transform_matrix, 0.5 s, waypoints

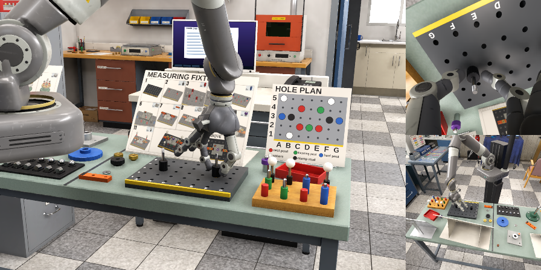R 556 103 33, -2 6 -100, -34 94 7, 29, tips 0 -27 176, 30 123 159, 0 25 178, -30 124 157. Base. Camera -22 -921 440, 45 86 -26, 89 -46 1
matrix: -0.941 -0.338 -0.022 0.556 -0.339 0.939 0.062 0.103 0.000 0.066 -0.998 0.033; gripper: 0.029; thumb: 0.000 -0.027 0.176; index: 0.030 0.123 0.159; middle: 0.000 0.025 0.178; ring: -0.030 0.124 0.157
base: 0.000 0.000 0.000

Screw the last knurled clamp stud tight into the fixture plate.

matrix: -0.198 -0.978 -0.065 0.556 -0.980 0.198 0.013 0.104 0.000 0.067 -0.998 0.032; index: 0.030 0.125 0.157; ring: -0.030 0.124 0.156
